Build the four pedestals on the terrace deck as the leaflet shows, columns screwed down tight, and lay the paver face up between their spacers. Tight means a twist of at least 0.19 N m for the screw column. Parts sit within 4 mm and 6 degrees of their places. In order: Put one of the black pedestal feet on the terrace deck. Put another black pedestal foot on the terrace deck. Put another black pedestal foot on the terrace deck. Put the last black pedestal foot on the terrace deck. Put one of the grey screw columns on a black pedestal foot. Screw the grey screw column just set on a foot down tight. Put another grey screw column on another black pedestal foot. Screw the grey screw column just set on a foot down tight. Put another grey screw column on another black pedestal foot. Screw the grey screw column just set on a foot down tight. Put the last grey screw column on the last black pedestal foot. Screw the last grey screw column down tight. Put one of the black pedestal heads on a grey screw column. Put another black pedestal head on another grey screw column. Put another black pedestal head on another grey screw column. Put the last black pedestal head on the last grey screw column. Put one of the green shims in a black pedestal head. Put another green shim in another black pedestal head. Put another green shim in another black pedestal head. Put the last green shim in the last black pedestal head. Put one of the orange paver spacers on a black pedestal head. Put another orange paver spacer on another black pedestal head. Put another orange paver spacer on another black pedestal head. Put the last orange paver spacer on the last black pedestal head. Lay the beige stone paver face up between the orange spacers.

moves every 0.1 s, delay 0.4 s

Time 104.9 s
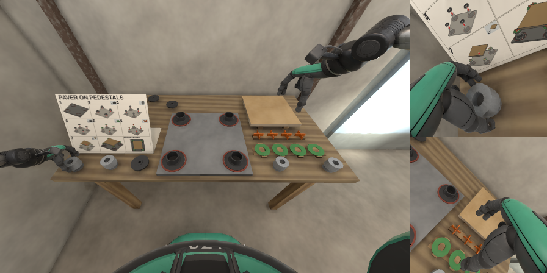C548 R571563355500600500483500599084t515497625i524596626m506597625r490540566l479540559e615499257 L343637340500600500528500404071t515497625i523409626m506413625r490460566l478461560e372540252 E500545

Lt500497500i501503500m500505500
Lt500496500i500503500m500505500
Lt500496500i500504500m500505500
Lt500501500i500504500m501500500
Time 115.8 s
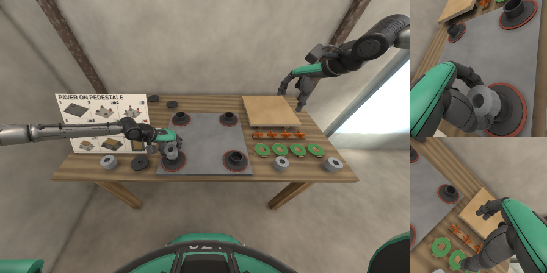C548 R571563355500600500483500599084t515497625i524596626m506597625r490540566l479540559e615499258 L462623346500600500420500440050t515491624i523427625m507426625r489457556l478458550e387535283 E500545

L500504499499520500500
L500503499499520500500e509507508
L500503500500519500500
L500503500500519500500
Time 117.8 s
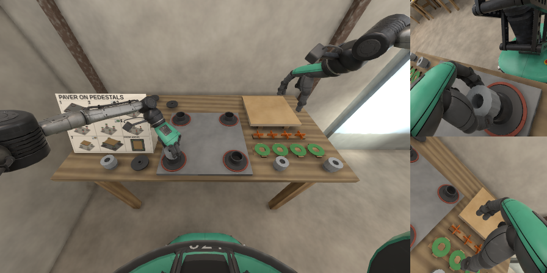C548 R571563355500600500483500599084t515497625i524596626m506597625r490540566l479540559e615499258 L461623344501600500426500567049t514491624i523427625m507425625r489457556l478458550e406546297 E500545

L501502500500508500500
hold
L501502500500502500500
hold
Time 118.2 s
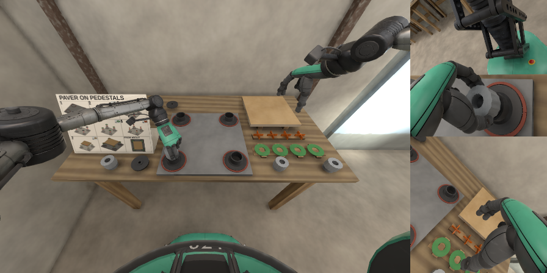C548 R571563355500600500483500599084t515497625i524596626m506597625r490540566l479540559e615499258 L460624344500600500445500583049t514491624i523427625m507426625r489457556l478458550e413546300 E500545

hold
L501501500t502472496i499512497m499512496
L501500500t500491499i500504499m500504499
Lt500501500i500499500m500499500
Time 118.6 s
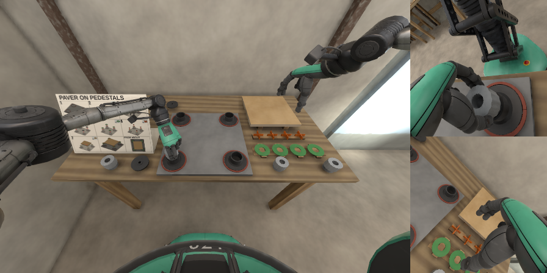C548 R571563355500600500483500599084t515497625i524596626m506597625r490540566l479540559e615499258 L460624344500600500451500587049t514491624i523427625m507425625r489457556l478458550e414546301 E500545

Lt500501500i500499500m500499500
L501500501t500501500i499498500m500498500
L500500503t499501500i499498500m500498500
L500500504t499504500i500493500m500493500r500501501l500501501
L500501503t500507500i500485500m500488500r500500503l500501503
Lt501507500i500480499m499486500r500501504l501502506
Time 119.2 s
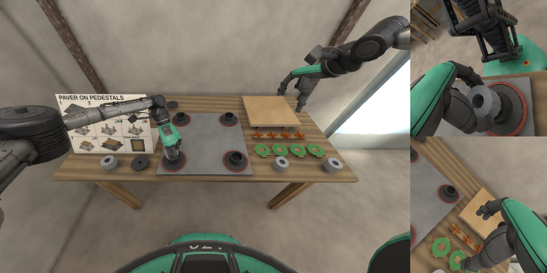C548 R571563355500600500483500599084t515497625i524596626m506597625r490540566l479540559e615499258 L460624344500600500451500587054t515494624i524425625m507424625r489457556l478458550e414546301 E500545

Lt501503500i500489499r501503504l500500504
Lt500499500i500498500m500496500r500502505l500500502
Lt500498500r500501505l500500502
hold
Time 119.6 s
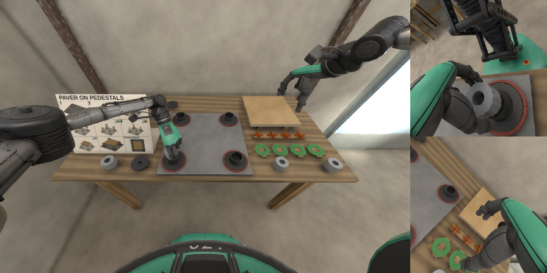C548 R571563355500600500483500599084t515497625i524596626m506597625r490540566l479540559e615499258 L460624346501600500452500587070t514499624i523413626m507414625r490458558l478459552e416547301 E500545

hold
L499499500500496500500r500500501l500500502
L499499500500491500500r500500501
L499500500500485500500
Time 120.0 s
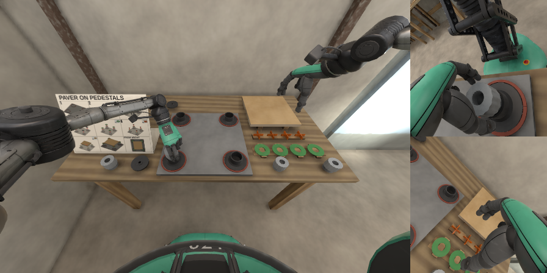C548 R571563355500600500483500599084t515497625i524596626m506597625r490540566l479540559e615499258 L460624346500600500452500587077t515499624i523407625m507407625r490460564l478460557e416547301 E500545

L500500500500479500500l501501501e483497493
L500500500500473500500
L500499500500470500500
L500499499500468500500
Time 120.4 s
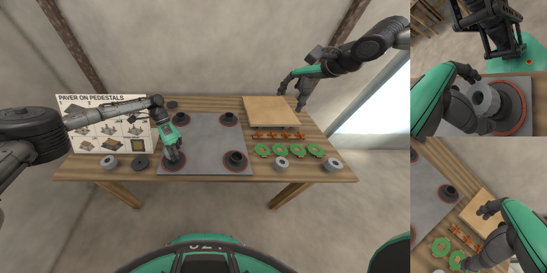C548 R571563355500600500483500599084t515497625i524596626m506597625r490540566l479540559e615499258 L460624346500600500444500583077t515499624i523407626m507407625r490460566l478460559e414547301 E500545

L500499500500468499500e473495483
L500499500500468499500
L500499500501468500500
L500499500501468500500
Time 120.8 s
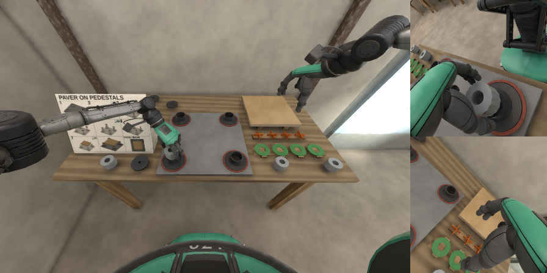C548 R571563355500600500483500599084t515497625i524596626m506597625r490540566l479540559e615499257 L460624346499600500416499554077t515499624i523407626m507407625r490460566l479461560e405546296 E500545

L499500499500468499500e482491484
L499500499500469499500
L500500500501469500500
L501501499500470500500
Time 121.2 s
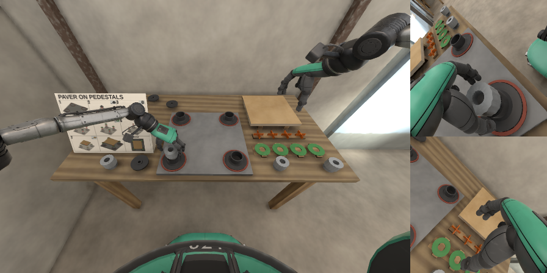C548 R571563355500600500483500599084t515497625i524596626m506597625r490540566l479540559e615499257 L460623346499600500400499509077t515499624i523407626m507407625r490460566l479461559e394543289 E500545

L501500500500471500500
L500499500500472500500
L501499499500473500500e495501494
L501500499500473500500e494516490
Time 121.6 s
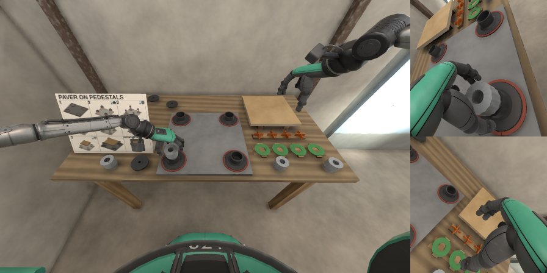C548 R571563355500600500483500599084t515497625i524596626m506597625r490540566l479540559e615499257 L460624346500600500407500464077t515499624i523407626m507407625r490460566l479461560e388539283 E500545

L499500500500470500500
L498499501500468500500
L500500501501467500500
L501500501501468500500
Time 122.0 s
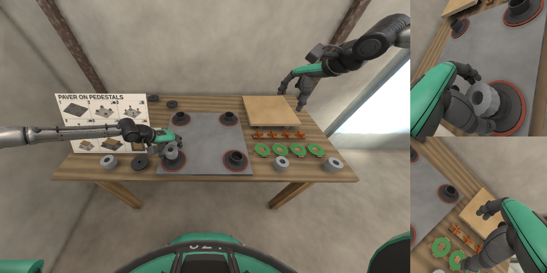C548 R571563355500600500483500599084t515497625i524596626m506597625r490540566l479540559e615499257 L461623345500600500429499430077t515499624i523407626m507407625r490460566l479461559e386535281 E500545

L501500501501468500500
L500500500500468501500e513510512
L500500500500468501500
L500500500500468501500
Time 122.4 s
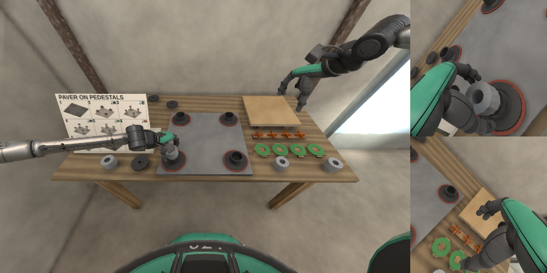C548 R571563355500600500483500599084t515497625i524596626m506597625r490540566l479540559e615499257 L460624345500600500468500405077t515499624i523407626m507407625r490460566l479461560e385543279 E500545

L500501499499467500500
L501500500499468500500e522510517
L501501500499468501500
L500500500500469501500e524507517
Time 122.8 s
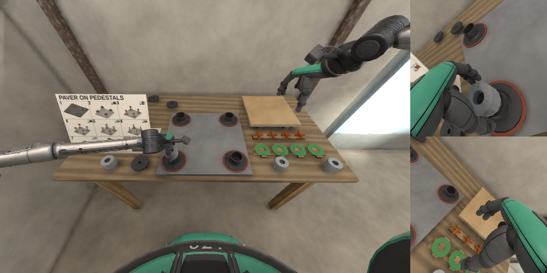C548 R571563355500600500483500599084t515497625i524596626m506597625r490540566l479540559e615499258 L460624346500600501514501401077t515499624i523407626m507407625r490460566l479461560e390548283 E500545

L500500499499472501500
L500500500499477501500e518504512
L500500500499484500500
L500500500500490500500
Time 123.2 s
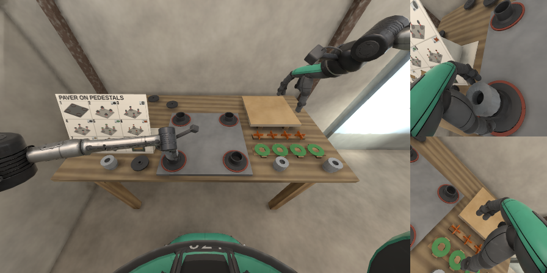C548 R571563355500600500483500599084t515497625i524596626m506597625r490540566l479540559e615499258 L460624346501600500558500419077t515499624i523407626m507407625r490460566l479461560e398553289 E500545

hold
hold
hold
Lt500494500i500504500m499504500
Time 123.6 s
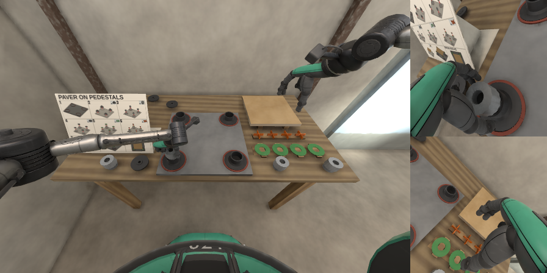C548 R571563355500600500483500599084t515497625i524596626m506597625r490540566l479540559e615499257 L460623346501600500580500439077t515499624i523407626m507407625r490460566l479461560e405554294 E500545

Lm499505500
Lt500494500i500504500m500505500
Lt500494500i500504500m500505500
Lt500494500i500504500m500505500
Lt500495500i500504500m500505500
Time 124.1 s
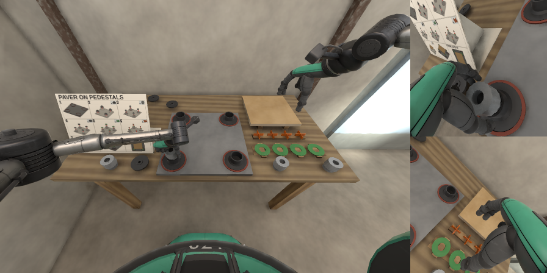C548 R571563355500600500483500599084t515497625i524596626m506597625r490540566l479540559e615499257 L460624346500600500581500441072t515496624i523409626m506409625r490460566l479461560e406555294 E500545

Lt500496500i500504500m500505500
Lt500496500i500505500m500505500
Lt500501500i500505500m500505500
Li500505500m500500499
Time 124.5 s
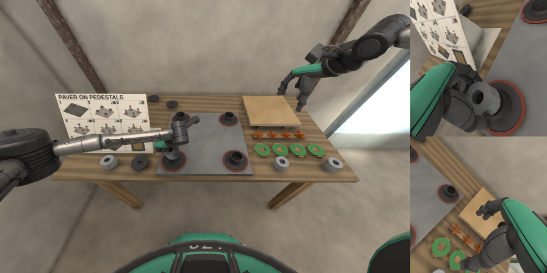C548 R571563355500600500483500599084t515497625i524596626m506597625r490540566l479540559e615499257 L460624346500600500581500441059t515489624i523414625m506416625r490460566l479461560e406555294 E500545

Lt500496500i500501500m500502499
Lt501481498i500506499m500507498r500500498l500500498
Lt502469494i499511498m500513497r500500497
Lt503466492i499515498m500516496l501500497
Lt502467492i499517498m500518496r500500497
L500499500500501500500t502467492r500500497l501499497
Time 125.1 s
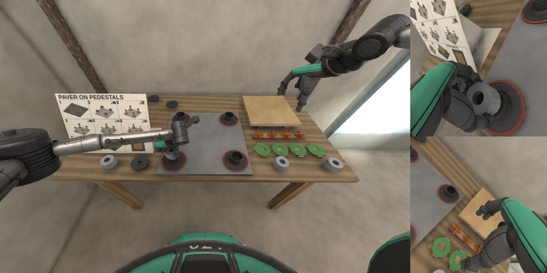C548 R571563355500600500483500599084t515497625i524596626m506597625r490540566l479540559e615499257 L460624346500600500581500441054t515489624i523420626m506419625r490460566l479461560e406555294 E500545

L500500500500503500500i498517497
L500501500500507500500r500500497l500500498
L500502499500511500500l500500498
L500502499500514500500t503466491r500499497l500500498
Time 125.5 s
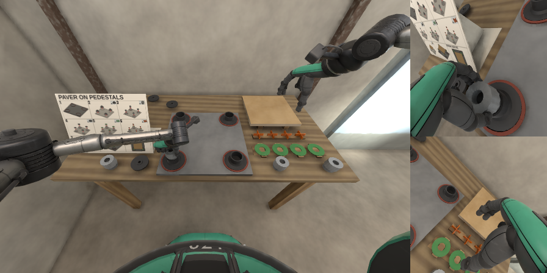C548 R571563355500600500483500599084t515497625i524596626m506597625r490540566l479540559e615499257 L460624346500600500581500441050t515485624i524420625m506420625r490460563l479461557e406555294 E500545

L500502499500517500500
L500502500500519500500r500499498l500499498
L500502500500519500500e487491493
L500502500500519500500
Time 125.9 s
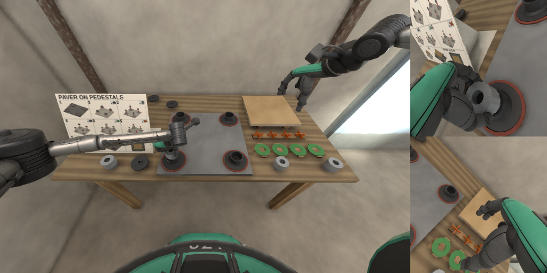C548 R571563355500600500483500599084t515497625i524596626m506597625r490540566l479540559e615499257 L460624346500600500575500434050t515486624i524421625m507420625r490460560l479460554e404554293 E500545

L500502500500519500500r500499499l500499499
L500502499500520500500
L499502499500520500500
L499502500500519500500r499498499
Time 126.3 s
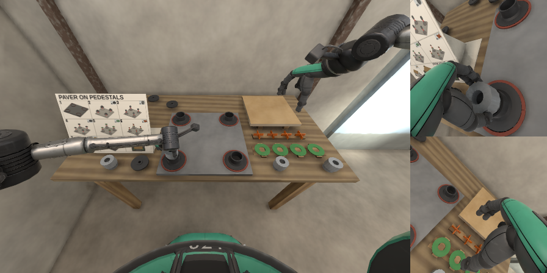C548 R571563355500600500483500599084t515497625i524596626m506597625r490540566l479540559e615499258 L460624346500600500555500417050t515486624i524421625m507420625r490459557l478459551e399552291 E500545

L500502500500519500500
L500502500500520500500
L500503500500520500500e490491492
L500502500500519500500
